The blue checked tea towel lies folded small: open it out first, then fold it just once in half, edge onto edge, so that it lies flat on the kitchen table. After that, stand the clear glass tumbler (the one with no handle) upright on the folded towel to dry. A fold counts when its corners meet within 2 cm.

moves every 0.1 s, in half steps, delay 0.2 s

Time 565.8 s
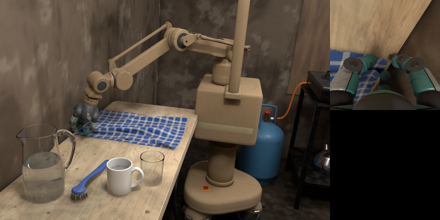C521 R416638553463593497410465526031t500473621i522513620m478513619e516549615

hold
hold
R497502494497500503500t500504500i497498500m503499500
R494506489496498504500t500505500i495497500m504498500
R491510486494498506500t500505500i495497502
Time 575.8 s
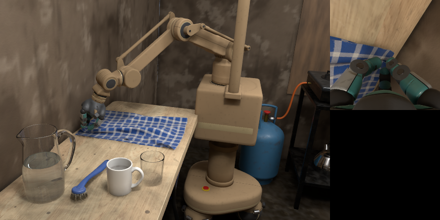C521 R420636555459591496412461526012t500482620i512507621m485508622e518540616

R478514476494498500500
R484518488
R491520497
R496520501
R496520501
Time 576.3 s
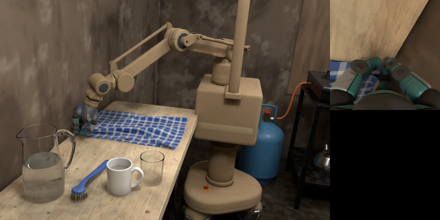C521 R414641549459591492411462527012t500482620i512507621m485509622e515552614

hold
hold
hold
R500500503
R499500507
R499500510
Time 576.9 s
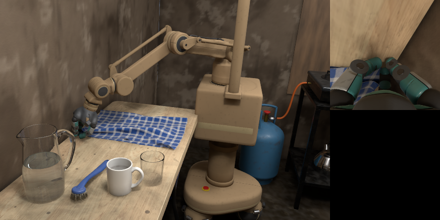C521 R413643549458591491411462526012t500482619i512507621m485509622e515555614

R499500510
R499500510
R499500510t500499500
R499500510
R499500510t500498501
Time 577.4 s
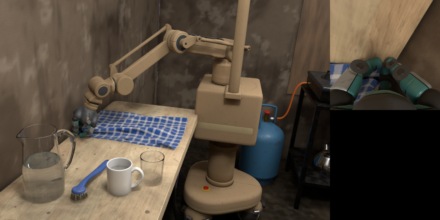C521 R413643551458591491411462526012t500482619i512507621m485509622e514553615

R499498510
R497498509
hold
hold
hold
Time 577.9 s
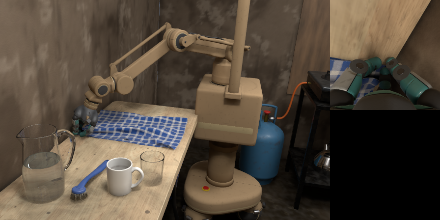C521 R412643554459591491411462527012t500481620i512507621m485509622e514552616

R501490499t500495501i505503500m498501499
R503478497t500491500i509505498m493504498
R510474496t500493500i510506499m491505499
R515478496t500496499i510506500m493504498
R521484495t500499500i506503500
R524488495
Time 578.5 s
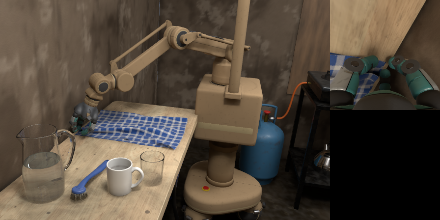C521 R414640553459591491411462526025t500474620i518510620m481511620e515549616

R517492497t500501500
hold
hold
R504498501504494499500t500498500i502501500m498501501
R507498501507488498500t500495500i505503500m495503501
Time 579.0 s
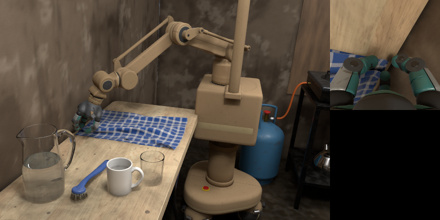C521 R417638552458591491411462527030t500475620i522513620m478513619e517544615

R507498501508484497500t500491500i507504500m492504500
R506498503507482496500t500489500i509505500m491505500
R506496503506482497500i508505500m492505500
R507496501506484497500
R507496501508484497500
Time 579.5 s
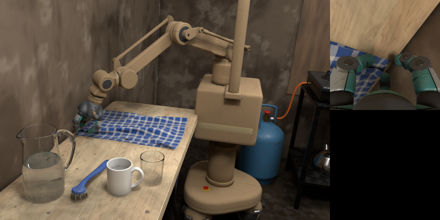C521 R419637553462592491408463512049t500464620i530517620m470517620e517543616

R507498501508484497500t500499500
R507498501508484497500
R507498501508484497500
R506498503506484497500
R506496503506484497500
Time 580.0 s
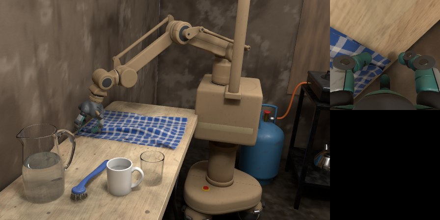C521 R420637553465594493406465495056t500462620i533519620m467519620e517543616

R507496501508484497500
R507496501508482497500
R507498501507482496500
R506496503507484496500
R507498501508484497500
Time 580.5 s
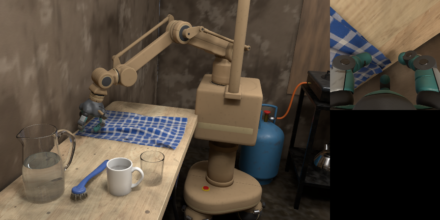C521 R422636553469595494407469479056t500462620i533519620m467519620e517543616

R507498501507484498500
R507498501507484498500
R506496503508484497500
R507496501508484497500
R507496501507484496500
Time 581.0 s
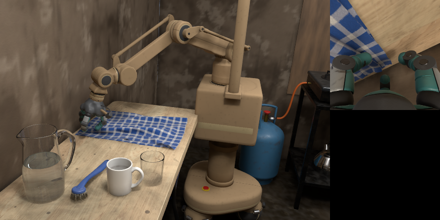C521 R424636554472596496411472465056t500462620i533519620m467519620e517543616

R507496501506482497500
R506498503507482498500
R507498501508484497500
R507496501508484497500
R507496501507484496500
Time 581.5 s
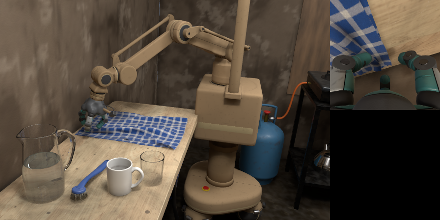C521 R425635554475597499417478448056t500462620i533519620m467519620e517543615

R506496503507484496500
R507498501507484498500
R507498501507484498500
R507498501508484497500
R506498503508484497500
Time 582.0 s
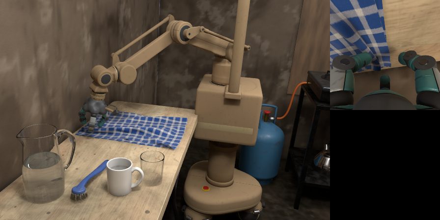C521 R427635554478597501425484435056t500462620i533519620m467519620e518543615

R506498503506484497500
R506496503506486497500
hold
R501500499
hold
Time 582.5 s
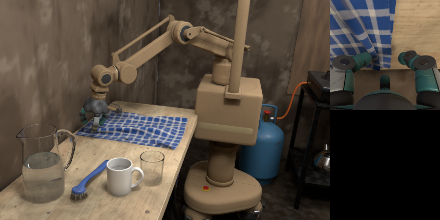C521 R428634555480598504433489426056t500462620i533519620m467519620e518543615

hold
R528490494500500497500
R558480489498500493500
R580474483497500492500
R587474482497500492500
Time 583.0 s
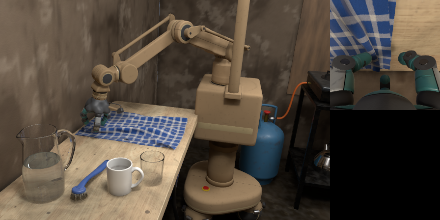C521 R434633553482598504433491426056t500462620i533519620m467519620e520539614

R594480480498500490500
R603484480498500490500
R603490480500500492500
R606494480498500493500
R606496480498500493500
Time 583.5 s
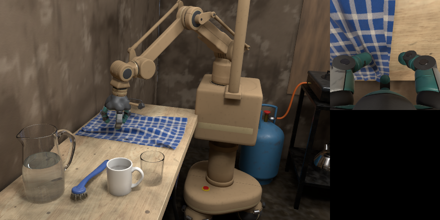C521 R459628548489599502433494426056t500462620i533519620m467519620e530524613

R606496480498500490500
R606496480498500490500
R606496480500500492500
R603496480498500493500
R594496480498500493500
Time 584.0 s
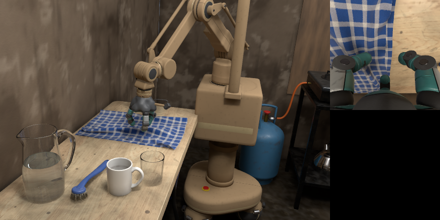C521 R486627543495600501432498426056t500462620i533519620m467519620e541515611

R576496485498500493500
R554498491
R528498497500500497500
hold
hold
